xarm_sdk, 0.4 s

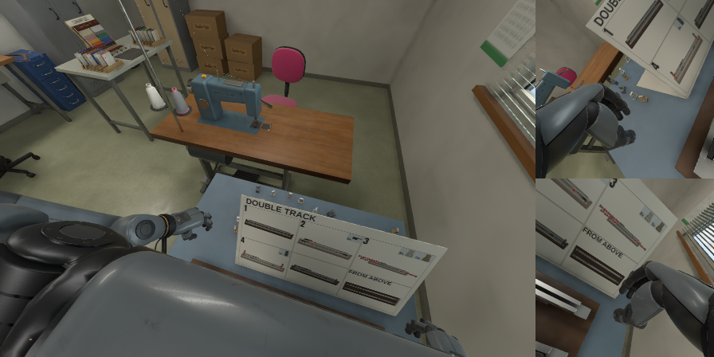R 154 -355 129, 0 0 -100, 100 -9 0, 29, tips 17 24 123, 26 69 125, 6 70 124, -13 40 66. L 257 304 133, 1 7 -100, -88 48 2, 29, tips 16 -24 123, 26 -70 125, 6 -69 124, -13 -40 66. Base. Camera 119 20 736, 56 17 -81, 29 -96 0
right.set_servo_cartesian([154.3, -355.2, 128.6, -179.8, 0.0, 84.7])
right.set_gripper_position(261)
right.move_thumb(16.8, 23.6, 123.4)
right.move_index(25.5, 69.3, 124.9)
right.move_middle(5.6, 69.8, 124.4)
right.move_ring(-13.1, 40.4, 66.3)
left.set_servo_cartesian([257.2, 304.1, 133.4, 178.8, 3.7, -118.4])
left.set_gripper_position(256)
left.move_thumb(16.5, -24.1, 123.1)
left.move_index(25.6, -69.8, 124.5)
left.move_middle(5.6, -69.2, 124.1)
left.move_ring(-13.1, -39.8, 66.3)
base.move(0.0, 0.0, 0.0)

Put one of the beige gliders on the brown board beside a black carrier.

right.set_servo_cartesian([154.7, -355.1, 128.6, -179.7, 0.0, 84.7])
right.set_gripper_position(262)
right.move_thumb(17.0, 23.7, 123.5)
right.move_index(25.2, 69.1, 125.0)
right.move_middle(5.6, 69.9, 124.3)
right.move_ring(-13.3, 40.1, 66.2)
left.set_servo_cartesian([343.8, 303.0, 117.8, 174.2, -1.1, -131.5])
left.set_gripper_position(257)
left.move_thumb(16.5, -24.2, 123.1)
left.move_index(25.2, -69.0, 124.5)
left.move_middle(5.6, -68.7, 124.1)
left.move_ring(-13.3, -39.9, 66.0)
